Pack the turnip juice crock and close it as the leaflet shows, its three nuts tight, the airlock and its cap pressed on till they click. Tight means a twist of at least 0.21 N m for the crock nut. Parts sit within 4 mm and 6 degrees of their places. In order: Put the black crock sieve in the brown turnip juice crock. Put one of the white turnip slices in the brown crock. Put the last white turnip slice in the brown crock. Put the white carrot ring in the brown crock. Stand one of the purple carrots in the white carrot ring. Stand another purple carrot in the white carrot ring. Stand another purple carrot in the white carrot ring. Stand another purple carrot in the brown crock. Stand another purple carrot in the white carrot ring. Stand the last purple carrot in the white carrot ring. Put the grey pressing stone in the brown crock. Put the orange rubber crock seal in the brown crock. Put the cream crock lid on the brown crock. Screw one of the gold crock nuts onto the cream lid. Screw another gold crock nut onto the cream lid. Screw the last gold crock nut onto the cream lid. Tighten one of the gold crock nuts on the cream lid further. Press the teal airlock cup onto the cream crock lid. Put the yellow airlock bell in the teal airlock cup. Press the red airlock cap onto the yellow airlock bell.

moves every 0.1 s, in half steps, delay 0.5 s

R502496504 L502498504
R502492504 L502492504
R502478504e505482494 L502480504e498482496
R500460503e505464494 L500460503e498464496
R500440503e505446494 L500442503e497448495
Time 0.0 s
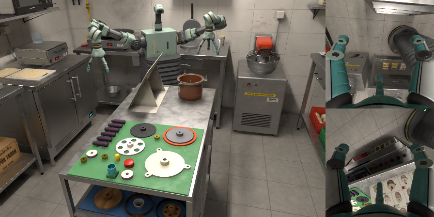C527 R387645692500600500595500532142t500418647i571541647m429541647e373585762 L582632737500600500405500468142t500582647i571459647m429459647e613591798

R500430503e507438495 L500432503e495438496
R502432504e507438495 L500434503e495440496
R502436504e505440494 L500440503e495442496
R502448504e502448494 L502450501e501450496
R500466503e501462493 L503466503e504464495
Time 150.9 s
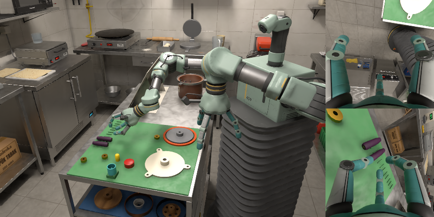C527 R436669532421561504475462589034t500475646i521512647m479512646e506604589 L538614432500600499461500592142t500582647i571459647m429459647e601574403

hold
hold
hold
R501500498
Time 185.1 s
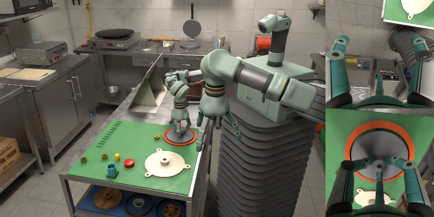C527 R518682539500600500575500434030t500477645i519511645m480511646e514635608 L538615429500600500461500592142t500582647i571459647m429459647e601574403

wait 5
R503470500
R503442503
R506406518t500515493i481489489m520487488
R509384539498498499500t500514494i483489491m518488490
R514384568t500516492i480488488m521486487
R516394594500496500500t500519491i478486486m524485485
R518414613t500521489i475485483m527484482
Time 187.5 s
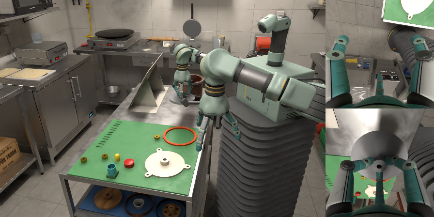C527 R524649586500600500578500437028t500477645i518511645m481511645e542610651 L537615430500600500461500592142t500582647i571459647m429459647e601574403

R537464631
R541464630
R542464628502496501500
R544468629m525482483
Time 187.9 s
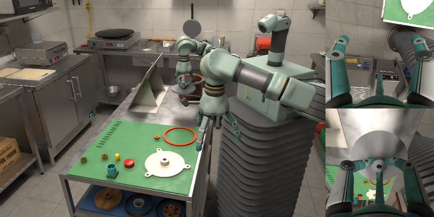C527 R528644608500600499578499438028t500477645i518510645m481511645e566606664 L537615430500600500461500592142t500582647i571459647m429459647e601574403

R543474631502496501500e594468492
R543486631i477483485
R541502627502496501500
R536530607
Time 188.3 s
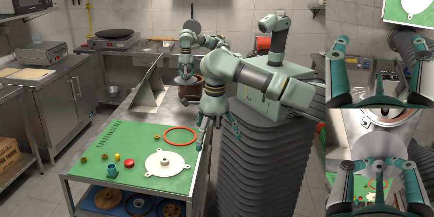C527 R533639630501600499579499439028t500477645i518510645m481511645e588601668 L537615430500600500461500592142t500582647i571459647m429459647e601575403

R528554583
R518560548
R509552523501498498500
R505530507
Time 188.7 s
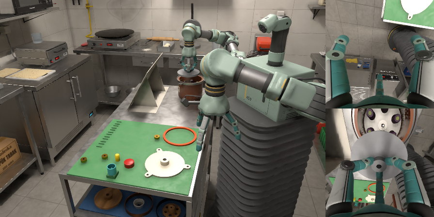C527 R539636652500600499581499441028t500477645i518510645m481510645e605596667 L538615430500600500461500592142t500582647i571459647m429459647e600575403

hold
R503498497
hold
hold
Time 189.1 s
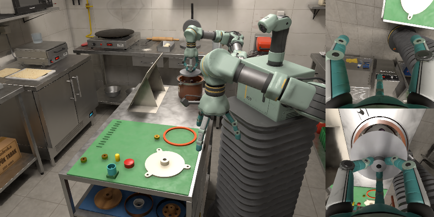C527 R543643667500600499581500442028t500477645i518510645m481510645e613597667 L537615430500600500461500592142t500582647i571459647m429459647e600575403

hold
Rt500523488i478483484m524482483
hold
R503494497
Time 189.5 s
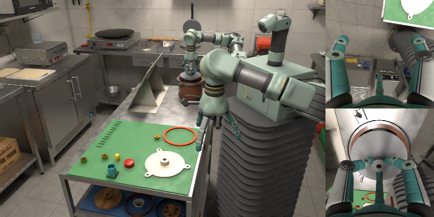C527 R544648669501600500582499442028t500477645i518510645m481510645e613599667 L537615430500600500461500592142t500582647i571459647m429459647e600575403

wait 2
R505514497500500503500
R508532496502500504500e509534502
R507548498
R504550498
R503544497
R503532497
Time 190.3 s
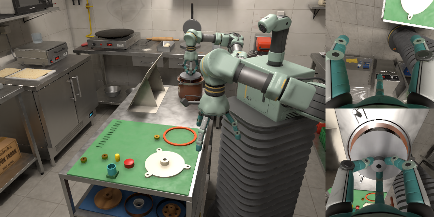C527 R544648668501600500582499442028t500477645i518510645m481510645e613599667 L537615430500600500461500592142t500582647i571459647m429459647e600575403

R503516497
hold
Rt500523487i479483485m523482484
hold
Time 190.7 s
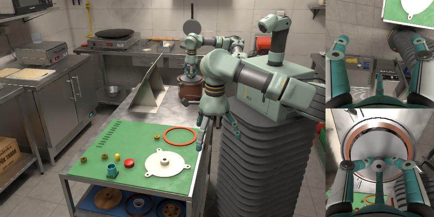C527 R544655668499600500582501443028t500477645i518510645m481510645e615604667 L537615430500600500461500592142t500582647i571459647m429459647e600575403

R504494498
hold
R504496498t500512495i489491494m512490494
Rt500500501i499500500m501500500
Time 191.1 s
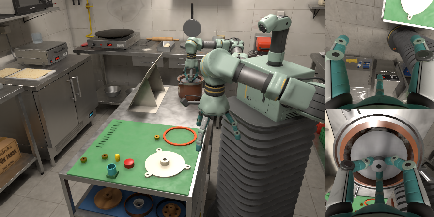C527 R544660668499600500582501443028t500477645i518510645m481510645e615607667 L537615430500600500461500592142t500582647i571459647m429459647e600575403

Rt500499500i501501500m499501500
Rt500498500i502501500m498501500
R503496500t500497499i503501499m497502499
Rt500494500i507504500m494504500
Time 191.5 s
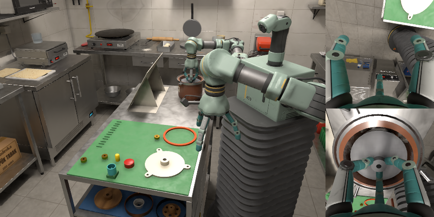C527 R544660668499600500582501442028t500476645i518509645m481510645e615607667 L537615430500600500461500592142t500582647i571459647m429459647e600575403

Rt500494501i507505501m494504501
Rt500497501i506504501m495504501
Ri503503501
hold
Rt500499500
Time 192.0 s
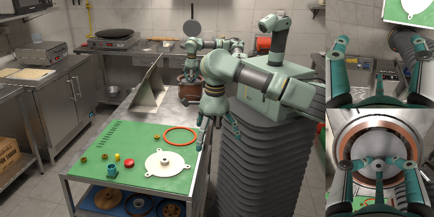C527 R544660668499600500582501442034t500473646i520511645m478511646e615607667 L537615430500600500461500592142t500582647i571459647m429459647e600575403

Ri501500500
R503482497t500491500i508504500m492504500
R501456493t500483500i515509500m485509500
R492434472t500477500i521512500m479512500
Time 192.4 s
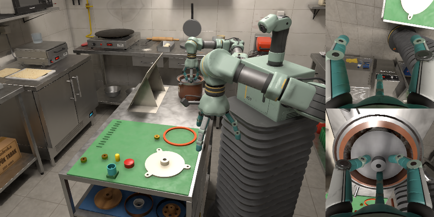C527 R544660668499600500582501442049t500468646i528516646m472516646e615606667 L537615430500600500461500592142t500582647i571459647m429459647e600575403

R480426439t500479500i519511500m481511500e468474505
R468436404e447484508
R461454377e424500510
R457472366e409508510
R455486359e394518509
